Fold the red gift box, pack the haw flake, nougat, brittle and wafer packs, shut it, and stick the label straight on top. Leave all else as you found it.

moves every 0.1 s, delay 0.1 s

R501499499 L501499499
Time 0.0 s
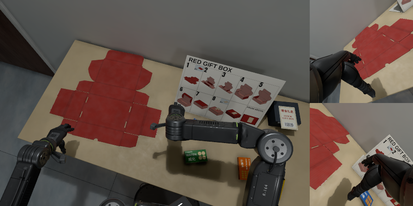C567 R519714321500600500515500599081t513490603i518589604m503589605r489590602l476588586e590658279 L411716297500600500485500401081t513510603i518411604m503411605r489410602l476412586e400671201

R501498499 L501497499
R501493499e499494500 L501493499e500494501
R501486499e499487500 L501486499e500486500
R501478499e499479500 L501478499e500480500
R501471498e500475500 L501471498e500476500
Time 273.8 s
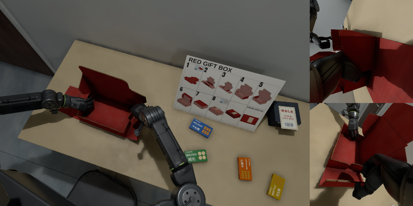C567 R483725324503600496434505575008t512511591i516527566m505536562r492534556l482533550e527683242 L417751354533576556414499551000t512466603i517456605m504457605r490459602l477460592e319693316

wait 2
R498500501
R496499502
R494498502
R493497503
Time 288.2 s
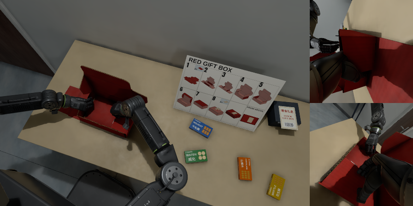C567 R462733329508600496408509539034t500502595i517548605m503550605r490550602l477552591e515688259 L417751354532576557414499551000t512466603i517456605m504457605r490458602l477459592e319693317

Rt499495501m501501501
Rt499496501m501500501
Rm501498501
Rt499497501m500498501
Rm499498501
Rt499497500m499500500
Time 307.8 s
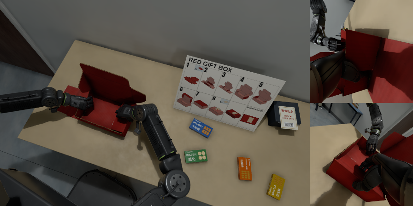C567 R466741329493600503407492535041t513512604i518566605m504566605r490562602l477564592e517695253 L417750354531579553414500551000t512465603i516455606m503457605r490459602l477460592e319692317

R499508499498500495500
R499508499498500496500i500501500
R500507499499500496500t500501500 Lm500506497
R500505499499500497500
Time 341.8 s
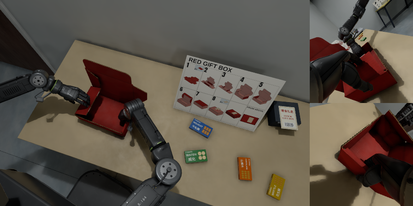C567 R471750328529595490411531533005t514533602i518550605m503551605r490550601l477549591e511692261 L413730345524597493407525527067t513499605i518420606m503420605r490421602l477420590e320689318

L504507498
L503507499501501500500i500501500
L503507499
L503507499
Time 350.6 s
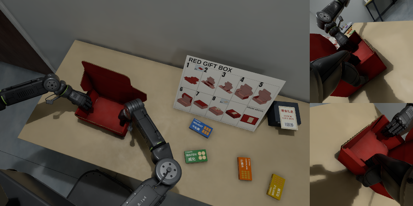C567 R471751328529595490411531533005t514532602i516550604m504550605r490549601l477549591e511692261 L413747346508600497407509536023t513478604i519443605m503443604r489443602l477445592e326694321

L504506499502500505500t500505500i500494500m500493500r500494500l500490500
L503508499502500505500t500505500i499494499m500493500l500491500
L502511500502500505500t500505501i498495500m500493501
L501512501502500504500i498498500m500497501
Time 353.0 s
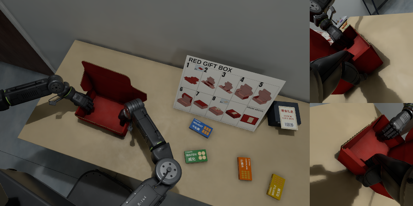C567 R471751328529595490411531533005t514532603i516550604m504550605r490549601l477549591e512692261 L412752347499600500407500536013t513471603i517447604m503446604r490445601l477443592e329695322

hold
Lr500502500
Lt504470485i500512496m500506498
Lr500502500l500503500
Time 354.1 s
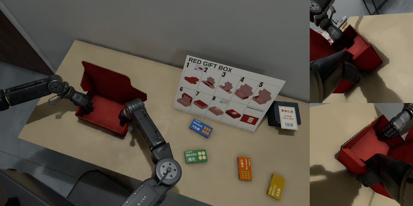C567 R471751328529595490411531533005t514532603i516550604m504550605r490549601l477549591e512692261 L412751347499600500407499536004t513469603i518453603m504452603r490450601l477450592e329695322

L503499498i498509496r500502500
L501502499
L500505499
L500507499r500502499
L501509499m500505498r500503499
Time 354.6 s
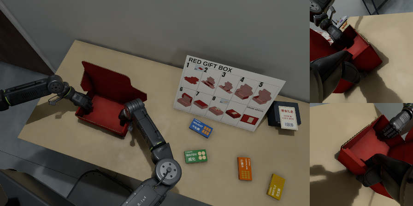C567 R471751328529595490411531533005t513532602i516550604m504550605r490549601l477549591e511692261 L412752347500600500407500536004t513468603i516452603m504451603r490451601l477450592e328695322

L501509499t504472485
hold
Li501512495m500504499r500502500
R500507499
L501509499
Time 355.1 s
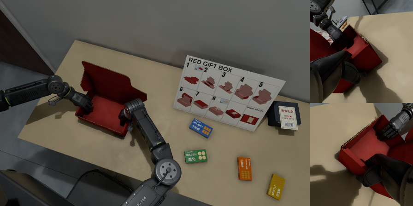C567 R471751328529595490411531533005t513532602i516550604m504550605r490549601l477549591e511692262 L412752347500600500407500536004t513468603i517452603m504451603r490451602l477450592e329696322

hold
R500506499 Lr500504499
hold
L501508499
hold
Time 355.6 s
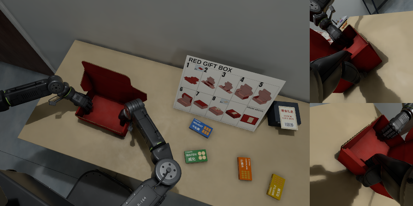C567 R471751328529595490411531533005t513532602i516550604m504550605r490549601l477549591e511692262 L412753347500600500407500536004t513468603i519452603m504451603r489451602l477450592e329696322

L501508499
hold
L501509499
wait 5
L501509499
L501510499
hold
hold
hold
R500502500500501500500t502519491i501489496m500494497r500498500
R500503499t500505498i500497499m500498499r500499500 L501510499
R500502499500501501500t500499500i500501500m500501500r500501500l500501500
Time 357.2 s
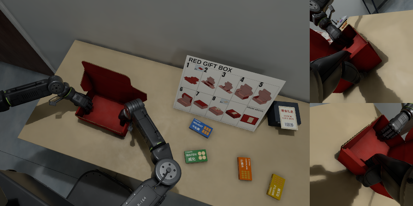C567 R471750328528595490411530533005t513532603i516550604m504550605r490550602l477549591e512692261 L412753348500600501407500536004t514468603i519452603m504451603r489451602l477450592e329696322

R500501499500501501500t500499500i499502500m500502500r500502500l500502500
R500496499500502501500t500499500i499502500m500502500r500503500l500503500
R500490499501502502500t501499500i500503500m500503500r500503500l500503500
R501477500503503506500t500492500i500507500m500507500r500507500l500508500 L500510498
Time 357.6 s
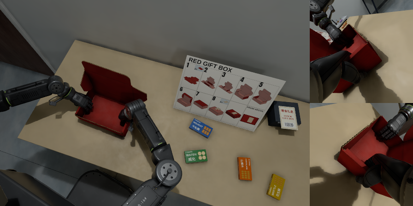C567 R471750327526596490410528535011t513529603i515552605m504553605r490552602l477551591e512692260 L412753348500600501407500536004t514468603i519452603m504451603r489451602l477450592e329696322

R502467500505505511500t500484501i501513501m500512501r500512500l500513501
R504463500507508514500t500479501i501517501m500514501r500517500l499517501
R506465500507511514500t500485501m500512500l500512500
R508468500507513512500i501506500
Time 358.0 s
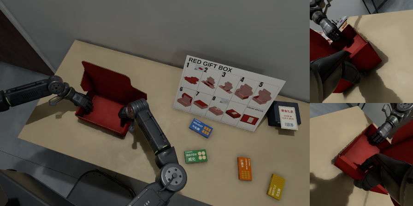C567 R471739328514599494410515542041t513512604i516567606m504566606r490566602l477567592e518690255 L412753348500600501407500536004t514468603i519452603m504451603r489451602l477450592e329696322

R509471501507515511500i501501500l500504499
R510474501507516510500l500503500e515494479
R512476500507516510500
R515478500507516509500
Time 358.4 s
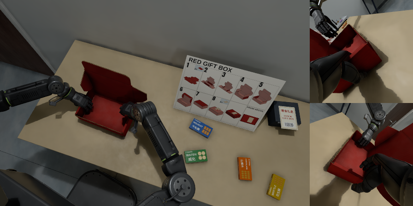C567 R473729328501600502418500558050t513508604i517570606m504571605r490571602l477573592e523688248 L412753348500600501407500536004t514468603i519452603m504451603r489451602l477450592e329696322

R518481499507517508500
R520484499507517506500
R522486499507517505500
R523487499507517505500
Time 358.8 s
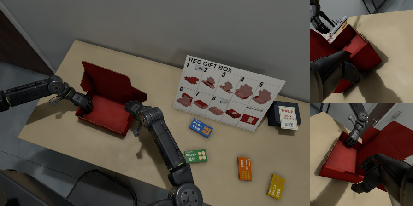C567 R479723328493599511432488572050t513508604i517570606m504571605r490571602l477573592e527688239 L412753348500600501407500536004t514468603i519452603m504451603r489451602l477450592e329696322

R523488499507517505500
R524488498508518505500
R524488498508518505500
R524488499508518505500
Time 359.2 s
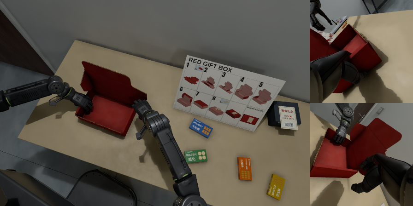C567 R487718328491597521449477583050t513508604i517570606m504571605r490571602l477573592e531687231 L412753348500600501407500536004t514468603i519452603m504451603r489451602l477450592e329696322

R523489501507517504500
R521491506507517504500
R520493511508518503500
R518496517508518502500
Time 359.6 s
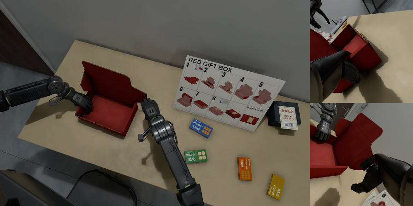C567 R494715329491595531468468589050t513508604i517570606m504571605r490571602l477573592e532688226 L412753348500600501407500536004t514468603i519452603m504451603r489451602l477450592e329696322

R516499521509518501500e497509506
R513500525509518501500
R509501526508517501500
R497501524506514501500
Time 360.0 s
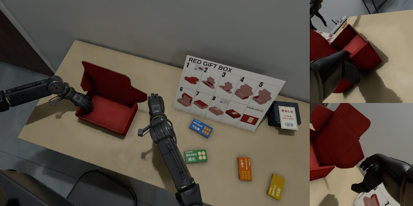C567 R500714337497591541488458590050t513508604i517570606m504571605r490571602l477573592e530692229 L412753347500600501407500536004t514468603i519452603m504451603r489451602l477450592e329696322

R486501521505509500500
R480501515503505500500
R481501511
R487501505
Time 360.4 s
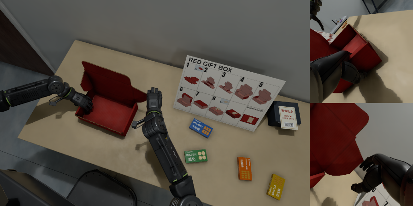C567 R496714343501589546498454589050t513508604i517570606m504571605r490571602l477573592e526696236 L412753348500600501407500536004t514468603i519452603m504451603r489451602l477450592e329696322

hold
hold
hold
hold
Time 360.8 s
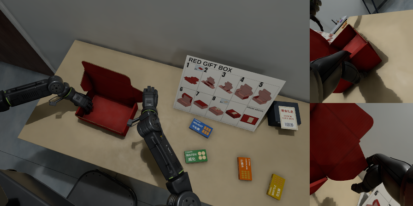C567 R493714344501589546498454589050t513508604i517570606m504571605r490571602l477573592e526697237 L412753348500600501407500536004t514468603i519452603m504451603r489451602l477450592e329696322

hold
R501500501
hold
hold
R500501501
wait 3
R499499497
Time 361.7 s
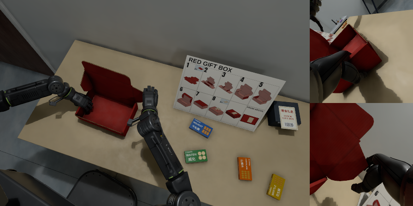C567 R493714345501589546498454589050t513508604i517570606m504571605r490571602l477573592e526697237 L412753348500600501407500536004t514468603i519452603m504451603r489451602l477450592e329696322

R497498493
R495497488500500501500
R492497485
R491497483500499502500
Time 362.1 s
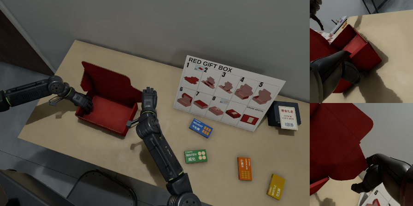C567 R492713341501589547499453589050t513508604i517570606m504571605r490571602l477573592e526697235 L412753348500600501407500536004t514468603i519452603m504451603r489451602l477450592e329696322

R490498482
R490500483
R489501483
R487501485
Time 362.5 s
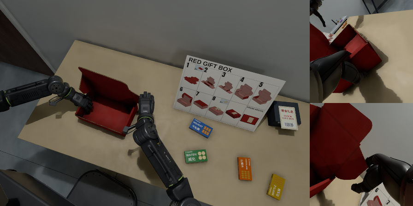C567 R488713336499588547499453588050t513508604i517571605m504571605r490571602l477573592e527698231 L412753347500600501407500536004t514468603i519452603m504451603r489451602l477450592e329696322

R484501486501500500500i501500500
R482501489502500500500 L500510499
R480501492503500500500
R479501496504500500500e495508504
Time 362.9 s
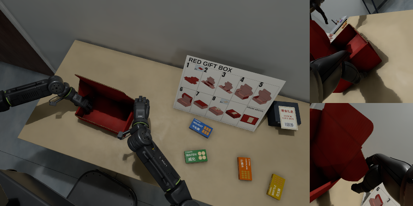C567 R483713331499587548499452587051t513508604i517572605m504571605r490571602l477573592e527701230 L412753347500600501407500536004t514468603i519452603m504451603r489451602l477450592e329696322

R479500499504501500500
R479500503505502500500
R480500507505502500500i501498499
R482500511505502499500
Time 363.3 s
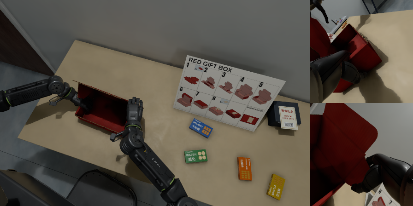C567 R476713332500585553501447585051t513508604i518571605m504571605r490571602l477573592e524704233 L412753347500600501407500536004t514468603i519452603m504451603r489451602l477450592e329696322

R484500513505501499500i501498500
R485501515505501499500
R485502516506501499500
R486503518505502499500
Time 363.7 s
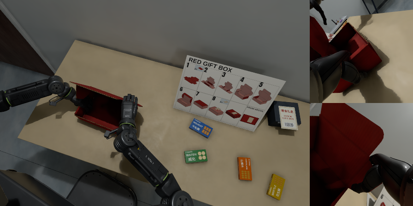C567 R471712337501581558502442581050t513508604i518570605m504571605r490571602l477573592e520708238 L412753347500600500407500536004t513468603i519453603m504451603r489451602l477450592e329696322

R488504518505502499500
R490504517504502499500
R492505516503502499500
R493506515502501498500i499500500
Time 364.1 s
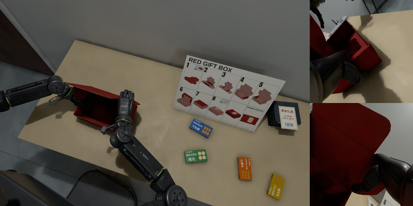C567 R468712341501578563504437577050t513508604i519569605m504571605r490571602l477573592e515712242 L412753347500600500407500536004t513469603i519453602m504452603r489452602l477450592e329696322

R494508514501501498500
L501511499
Ri499501500 L500512499
hold
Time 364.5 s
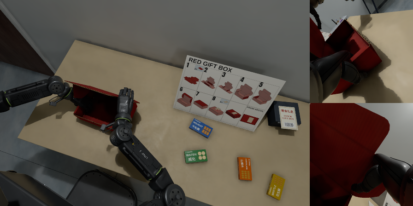C567 R468711343500576565505435576050t513508604i517570605m504571605r490571602l477573592e514712243 L412753347500600501407500536004t513469603i519454602m504452603r489452601l477450592e329696322

Ri500501501
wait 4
R499510504t500504500i500502499m500499500r500496500l500496500
R503508501497502496500t500513499i500497499m500497499
R509506496496502496500t501524496i500491499m500494499e509493494
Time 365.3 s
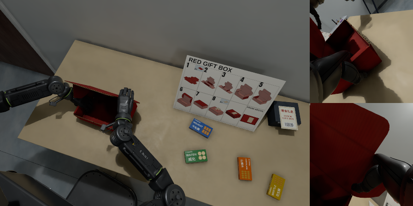C567 R468711343500576565505435576046t513512604i518571605m504570605r490568602l477569592e515712242 L412753347500600500407500536004t513469603i519454602m504452603r489452601l477450592e329696322

R515502491496502497500t502525495i500489499m500493499
R521498488497502500500t500491501i500500501m500500501r500501500l500501500
R525494486498502504500i500505500
R527495487500502510500i500507500 L499511499
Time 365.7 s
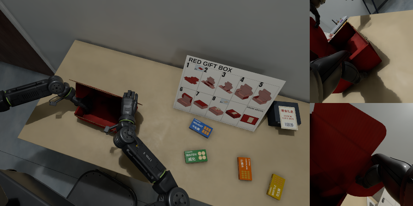C567 R474711339500578562507438578035t513518604i518566606m504567605r490568602l477570592e519709237 L412753347500600500407500536004t513469603i519453602m504452603r489452602l477450592e329696322

R528497489501503515500
R529500492502503519500i500502500
R529500493502504521500i500500501
R529501494502504521500i500499500
